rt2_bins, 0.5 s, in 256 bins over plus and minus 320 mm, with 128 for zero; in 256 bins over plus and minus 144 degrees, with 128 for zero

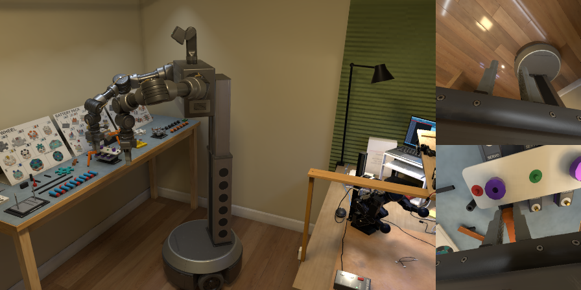R 630 -129 79, 1 -1 -100, -76 64 -1, 17. L 445 372 200, 0 0 -100, -17 -99 0, 34. Base. Camera 445 2007 900, -25 -90 -36, -96 26 0

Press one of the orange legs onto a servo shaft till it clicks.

0 128 128 131 128 128 128 254 128 128 128 128 128 128 176 128 128 128
